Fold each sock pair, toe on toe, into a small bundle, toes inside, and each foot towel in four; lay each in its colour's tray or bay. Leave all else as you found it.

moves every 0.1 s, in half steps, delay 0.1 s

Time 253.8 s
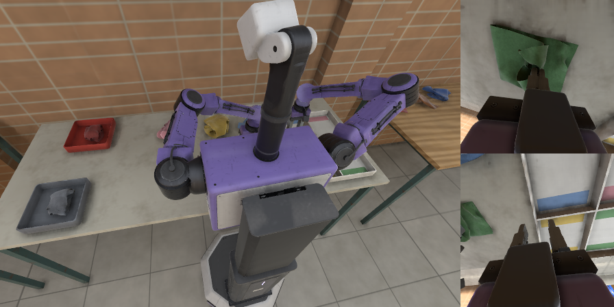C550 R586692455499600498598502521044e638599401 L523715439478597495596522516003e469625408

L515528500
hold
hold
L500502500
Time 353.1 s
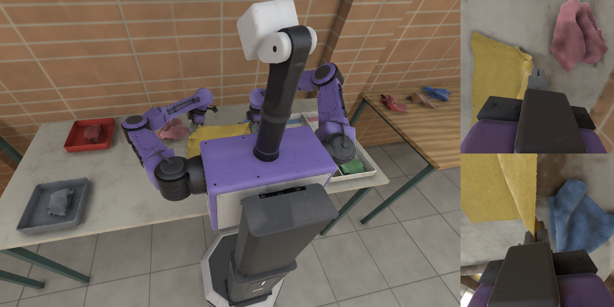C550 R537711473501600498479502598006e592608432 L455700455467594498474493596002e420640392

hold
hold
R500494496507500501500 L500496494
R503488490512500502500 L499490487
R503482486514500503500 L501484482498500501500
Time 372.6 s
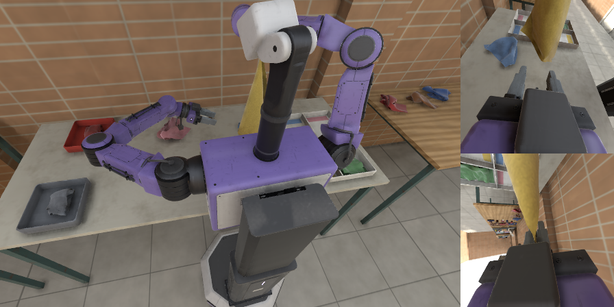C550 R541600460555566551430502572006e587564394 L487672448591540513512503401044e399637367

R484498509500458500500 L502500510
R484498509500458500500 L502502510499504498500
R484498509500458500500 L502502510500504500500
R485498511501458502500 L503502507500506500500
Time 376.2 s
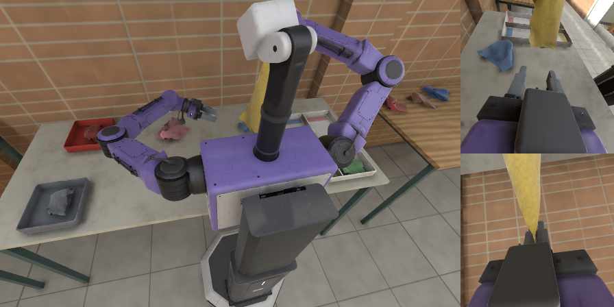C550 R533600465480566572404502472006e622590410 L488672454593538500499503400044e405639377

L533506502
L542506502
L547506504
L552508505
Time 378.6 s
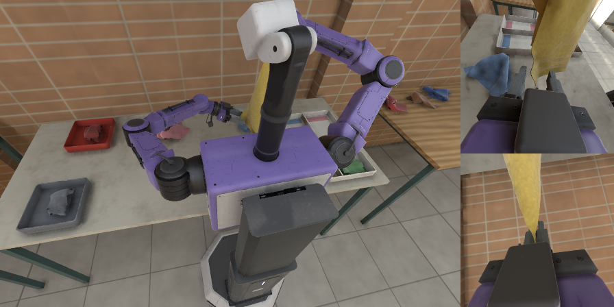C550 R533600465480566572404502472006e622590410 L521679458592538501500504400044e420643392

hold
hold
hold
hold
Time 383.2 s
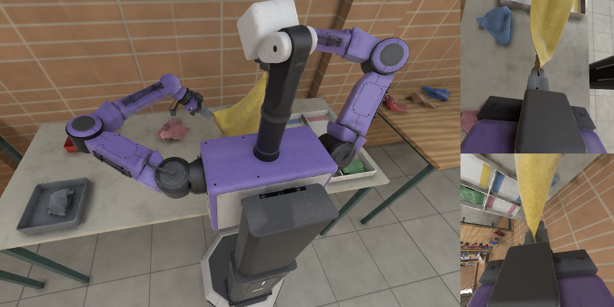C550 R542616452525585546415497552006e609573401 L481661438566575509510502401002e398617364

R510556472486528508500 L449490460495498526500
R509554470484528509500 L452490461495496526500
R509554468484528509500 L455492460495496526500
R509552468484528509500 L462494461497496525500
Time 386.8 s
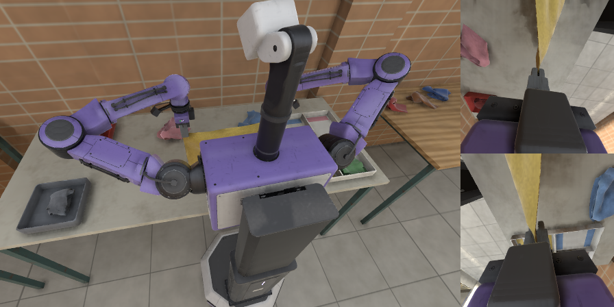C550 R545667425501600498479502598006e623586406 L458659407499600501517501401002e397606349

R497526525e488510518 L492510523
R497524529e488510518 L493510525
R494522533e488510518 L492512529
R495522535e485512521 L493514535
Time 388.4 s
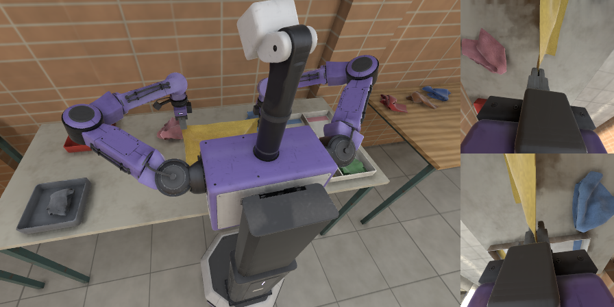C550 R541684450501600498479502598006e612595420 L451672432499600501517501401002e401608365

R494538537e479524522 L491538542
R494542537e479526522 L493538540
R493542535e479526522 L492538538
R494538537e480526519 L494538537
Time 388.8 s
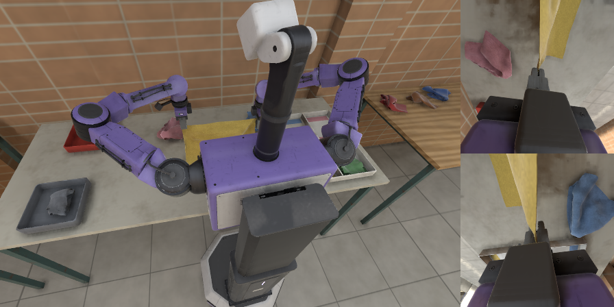C550 R540692457501600498479502598006e607601425 L449679440499600501517501401002e404612371

R496536536e480526519 L493540535
R495538535e482530518 L493540535
R494538533 L492538533
R494538533 L494536533
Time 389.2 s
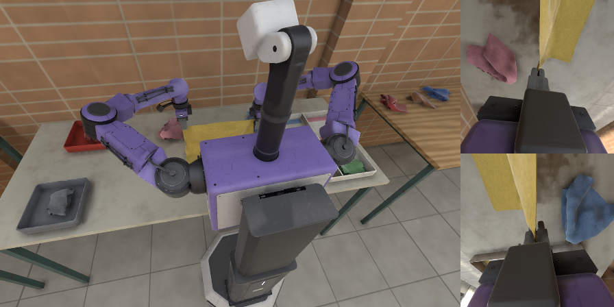C550 R539698463501600498479502598006e605604428 L448685445499600501517501401002e405614375

R495534535 L494536528e512522523
R495532535 L494536528e511524521
R494532533 L494534528e510524520
R493532531 L492532529
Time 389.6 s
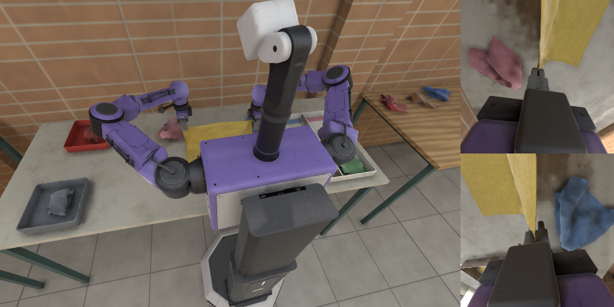C550 R538705470501600498479502598006e600610431 L447693451499600501517501401002e408618380

R494528526 L495524526
R496522521 L498518520
R498514512 L498510512
hold
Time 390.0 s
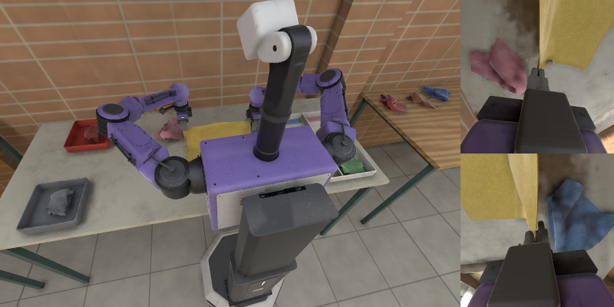C550 R537709474501600498479503598006e597613432 L446697455499600501517501401002e410620383

hold
R500500500502500499500
hold
hold
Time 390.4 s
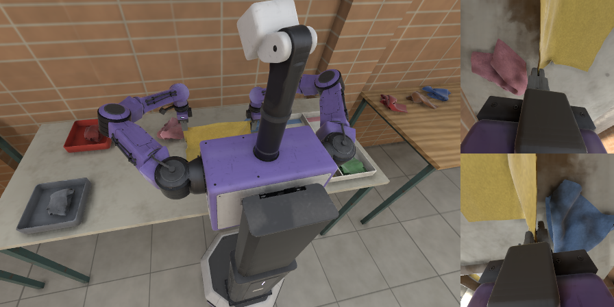C550 R537710475501600498479502598006e597614433 L446697456499600501517501401002e410621383

hold
R501498493507500501500 L504500488504500500500
R502496484517500504500 L505500476508500503500
R505494474524500505500 L505502465513500505500
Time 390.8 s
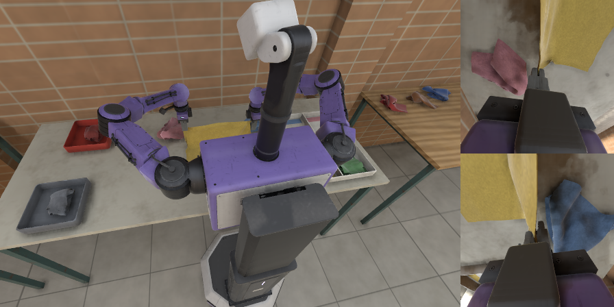C550 R537710475501600500479501598006e597614433 L446697456499600502517502401002e410621383

R506494467526500505500 L506502461513500505500
R506496467526500505500e524468484 L504504457513500505500
R504496468524500505500 L504504457512500504500
R504496468524500505500 L502504458512500504500
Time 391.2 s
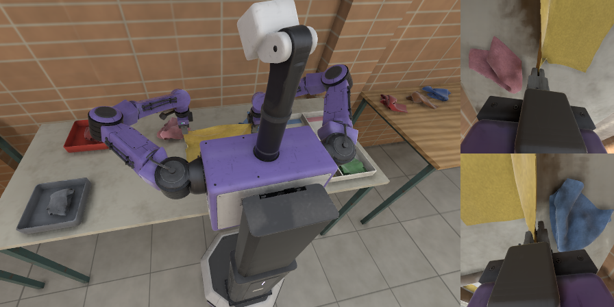C550 R538709470498599514480486597006e601608430 L447698449496599510517510402002e405619377

R505498470524500505500 L503504460513500505500
R505500470524500505500 L504506462513500505500e480506467
R504502472524500505500 L504508464514500507500e481510469
R503506475524500505500 L502512469516500507500
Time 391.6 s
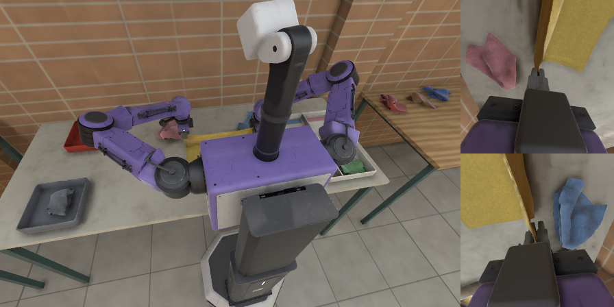C550 R539709464495595530480469593006e603602427 L448699442493598518516519403002e400620369

R502510478524500505500 L500514470516500507500
R502516478524500505500 L500518470516500507500
R502518480526500505500 L500520470516500507500
R502518480526500505500 L502522469516500507500
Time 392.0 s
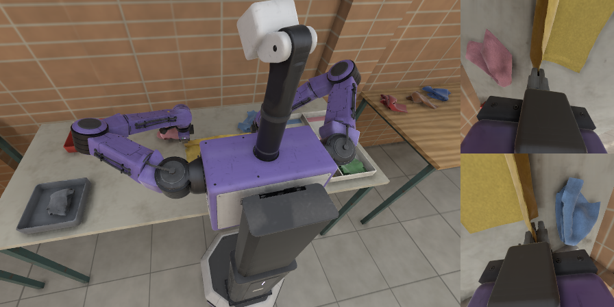C550 R539710460492590542481457588006e604603427 L448701437489596526515528405002e398621365

R502518480524500505500 L502526469516500507500
R504518479521500504500 L506526467516500507500
R503518477521500504500 L507528465516500507500
R504518479519500503500 L509530464515500505500
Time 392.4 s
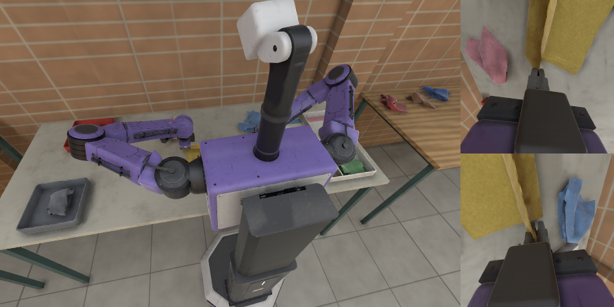C550 R540714456490582556483443580006e604610430 L448706431485592536514539409002e396624361

R503516477519500503500 L506534463515500505500
R505516481519500503500 L506534463515500505500
R504514479519500505500 L504534464513500505500
R504510479515500505500 L506530463513500505500
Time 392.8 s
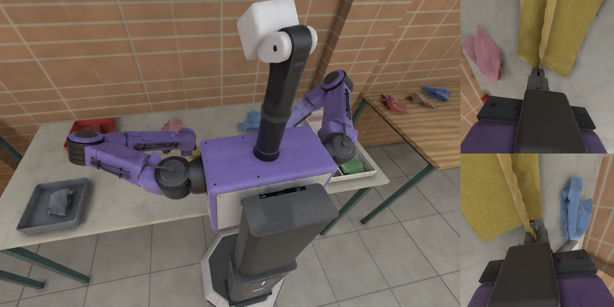C550 R540717452488576564484435574006e603614431 L450711425483588544513546412002e395627359

R504506479510500503500 L507528465510500504500
R503504481 L505526465510500504500e498526490
R503504481504500500500 L505526470510500503500e497528488
R502502484 L503522475510500504500e500524496
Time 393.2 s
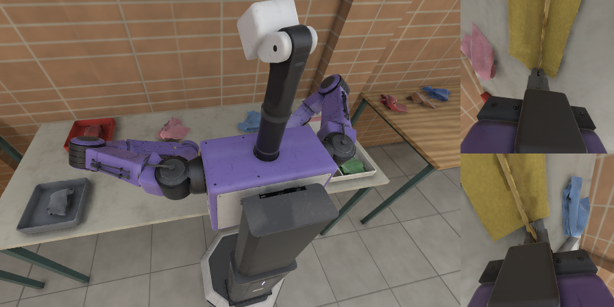C550 R541718448487571569485430570006e603620432 L451716418480584550511553416002e395632357

R503500486504500500500 L504516483508500503500
hold
L503502497503500501500
hold
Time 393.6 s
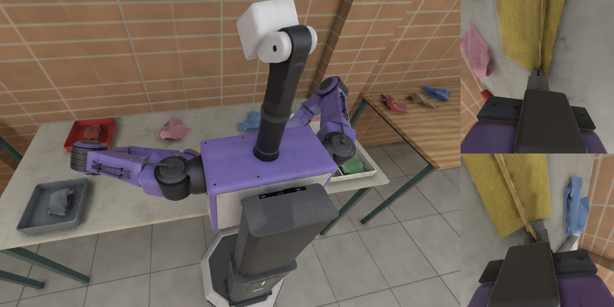C550 R541718446487570571485428568006e602621433 L451719415479582554510556418002e395634357

hold
hold
R502498499500500500515 L498500501498500501515
R501498497500500500510e508504499 L498498501497500499511
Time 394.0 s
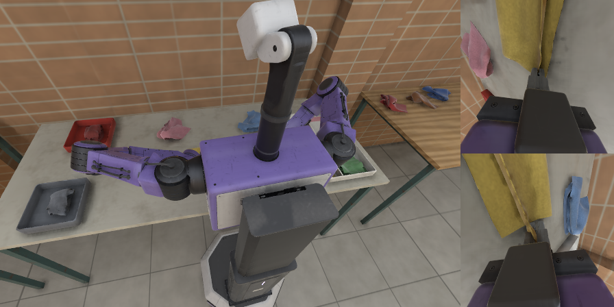C550 R541718446487570571485428568006e602621433 L452719415479581554510557418002e395634357

R501498497 L500498500495500498500
R501498497500500500505 L500496500495500498505
R501494497 L500496500495500498500
R503496492498500501503 L497496497495500498500
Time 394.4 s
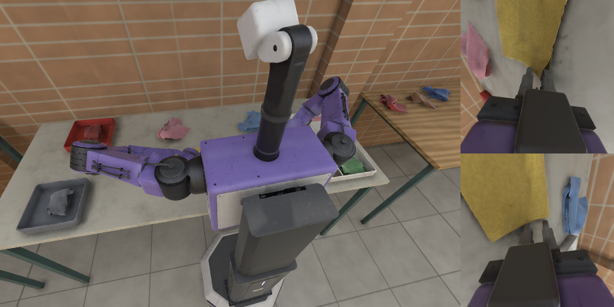C550 R542718446487569571485428568024e603621433 L451718415479583552511554417020e395634357

R508494494498500501500 L493496494490500496500
R516492496496500500500 L490494491482500494504
R526490496495500498500 L485490489480500493500
R531490496495500498504 L481486486479500491500
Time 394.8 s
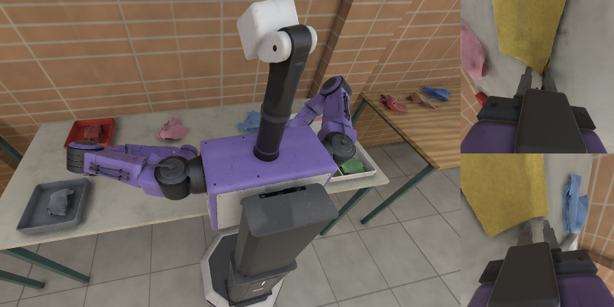C550 R543716445487570570486429569026e605620432 L450718414481587545512548413024e394632354

R531490496495500498500 L476484484479500491500
R523490497494500500500 L474480485479500491503
R514488498486506502500 L475476491480500493500
R506482498478514505504 L474472495482500492500
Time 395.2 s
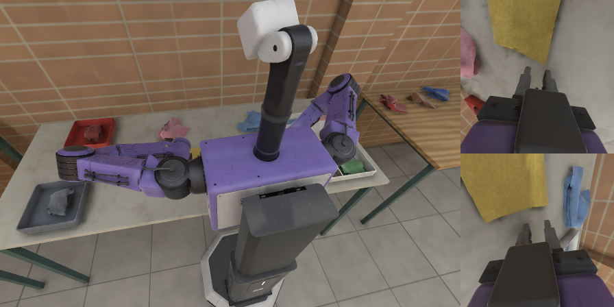C550 R548714444487574566486433572030e611615429 L445714411487594533515535407027e392629345

R501474497472518505500 L472466501482500494500
R499464498472520505500 L471460503484500493500
R500458500470520506500 L470454506484500493500
R500456500471520508504 L470450506484500493505
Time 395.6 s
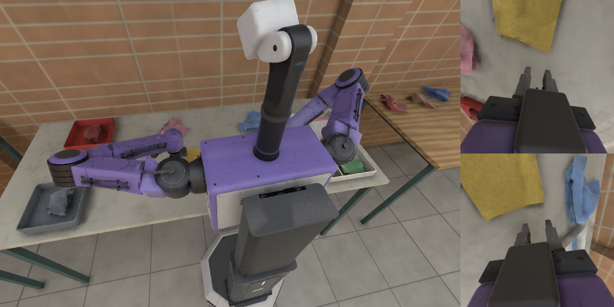C550 R549710444491582556495444582034e613609426 L441709412490596525516526405027e392628341

R500456500471520508500 L471448508482500494500
R499456498471520508500 L473450509482500494500
R499462498470520506500 L478456509482500494500
R497472499473518507500e515480479 L483464507485500495500
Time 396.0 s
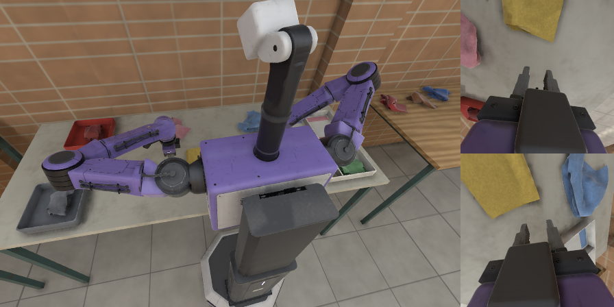C550 R549701444494592539509461592038e618599419 L436699413495599513516514402032e392626338

R498482501480512504500e508492488 L491478504490500496500
R498492501490506502505
L498498501498500501503
hold
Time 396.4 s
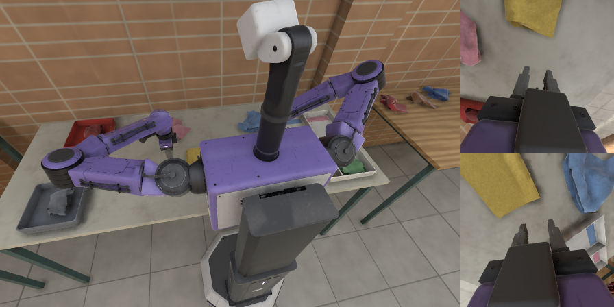C550 R548699444494595532515470594043e619598418 L435696413496600509516509402035e392625339

L499500498500500500495
hold
hold
R502500499500500500503
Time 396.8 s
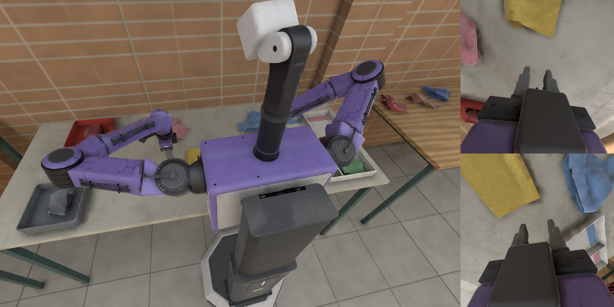C550 R548699444494595532515470594043e619598418 L434696413496600509516509402030e392625339

hold
R500500500500500500494
hold
R497500499500502500500
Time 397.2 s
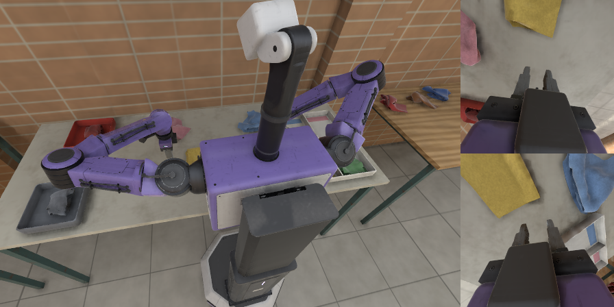C550 R548699444494595532515470594040e619598418 L434696413496600509516509402030e392625339

R483502496496514502500
R468504491493526503500
R452506489489536505500
R442506489490540506500e428494530 L498500501
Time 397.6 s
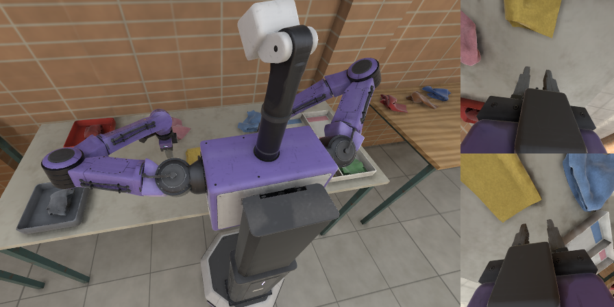C550 R545700443496595529525472593040e615597420 L435696413496600509516509402030e392625339

R435508488490540506500e423498529
R430508488490540506500e420500526
R428508488489540505500e417502523
R425510490489540505500e420506520
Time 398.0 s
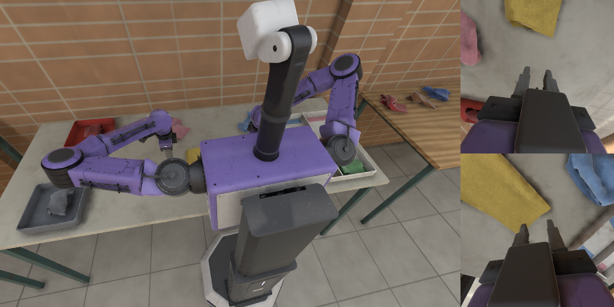C550 R534701442499597524548479585040e602596425 L434696413496600509516509402030e392625339

R423510491489540505500
R420510490488540507500
R422508489488540507500
R423510486490540506500e431518507
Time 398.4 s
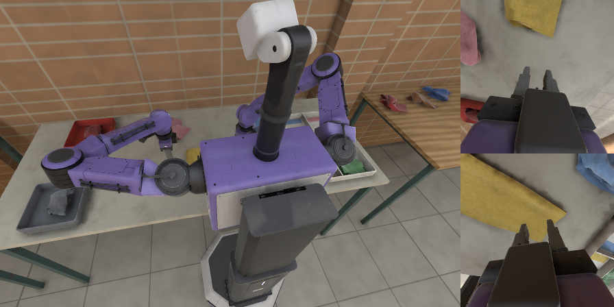C550 R519703440502599516570487570040e583597428 L434696413496600509516509402030e392625339

R423510486490540506500e433522506
R425512485490540506500e437524504
R430512488490540506500
R436514487490540506500
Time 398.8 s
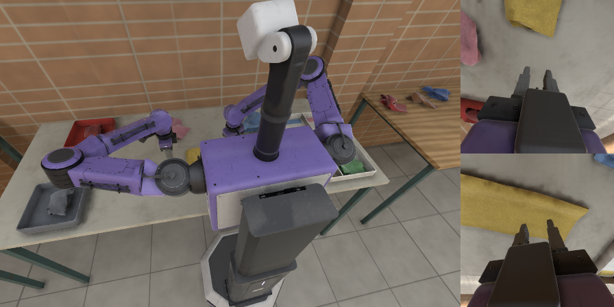C550 R507705438502599510584493554040e574600428 L434696413496600509516509402030e392625339

R447514487490540506500
R455514490490540506500
R467516492490538506500
R476518495490536506500e487524505
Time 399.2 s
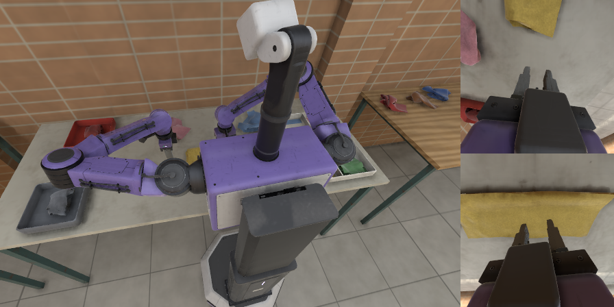C550 R498707436501600503595499532040e566604428 L434696413496600509516509402030e392625339

R484522498491526504500
R491526499
R492532501
R493540499
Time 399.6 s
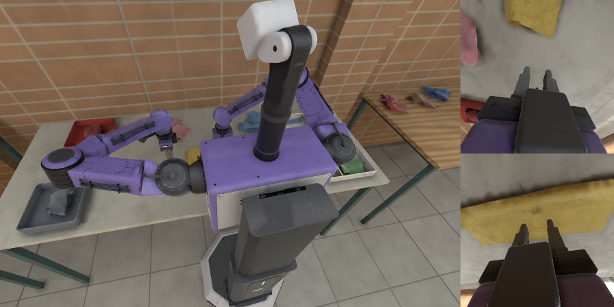C550 R495712436499600498598502518040e563608429 L434696413496600509516509402030e392625339

R494544500 L500500500
R496542500
R497534499
R499526498
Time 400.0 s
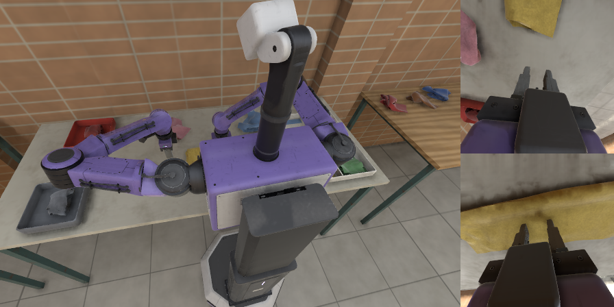C550 R494720436499600498598501518040e559613429 L434696413496600509516509402030e392625339

hold
hold
hold
R500502500501500502495
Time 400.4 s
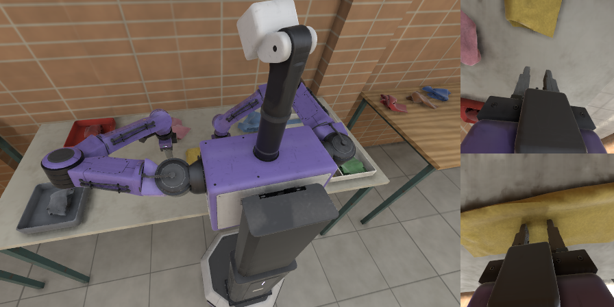C550 R494721435499600498598502518040e559614429 L434696413496600509516509402030e392625339

hold
hold
hold
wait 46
R500500500500500500492
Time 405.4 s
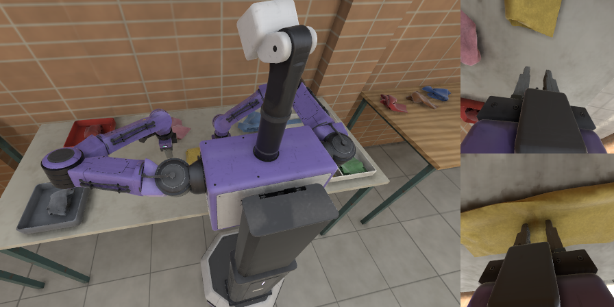C550 R494721435498600499598502518035e559614429 L434696413496600509516509402030e392625339

hold
hold
hold
R500502500500500500496
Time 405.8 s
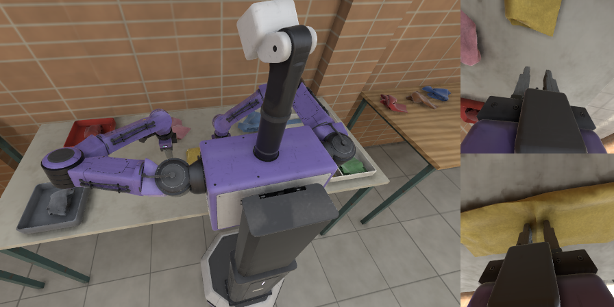C550 R494721435498600499598502518027e559614429 L434696413496600509516509402030e392625339

hold
R500502500500500500494
hold
R500502500500500500494
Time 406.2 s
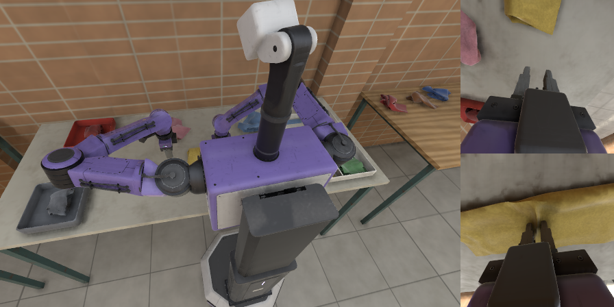C550 R494721435498600499598502518017e559614429 L434696413496600509516509402030e392625339

hold
R500502500500500500497
hold
R500500500500500500497
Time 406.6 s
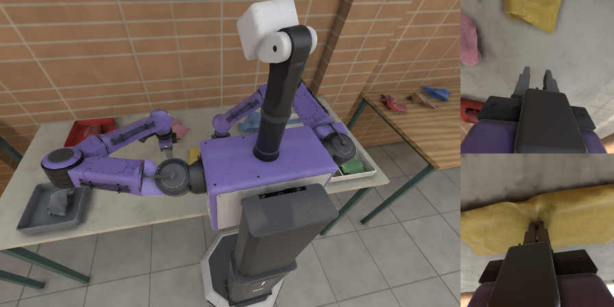C550 R494721435498600499598502518008e559614429 L434696413496600509516509402030e392625339

hold
hold
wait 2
R500502500500500500490
Re503506503
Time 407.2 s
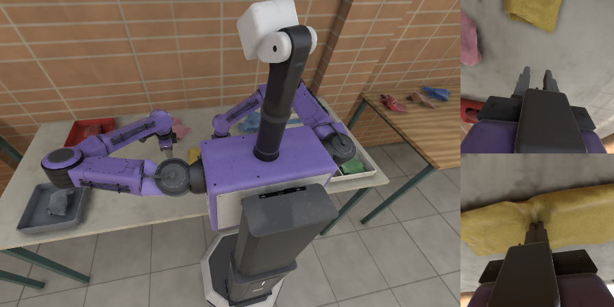C550 R494721435498600499598502518004e559614429 L434696413496600509516509402030e392625339

hold
hold
hold
hold
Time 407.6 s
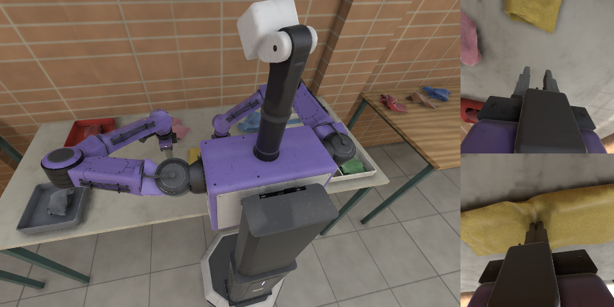C550 R494721435498600499598502518004e559614429 L434696413496600509516509402030e392625339

hold
R502488499
R504474498
R504460498
R504450498
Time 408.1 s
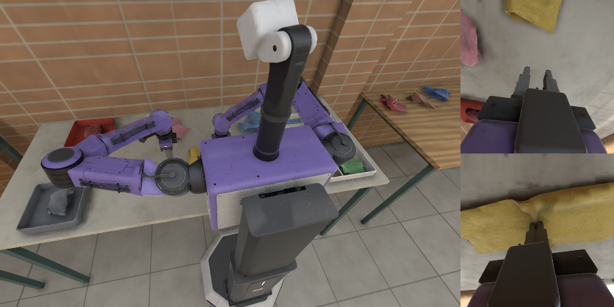C550 R494719435498600499598502518004e560613429 L434696413496600509516509402030e392625339

R502444499e518470497
R499440498
R499438498
R500436496
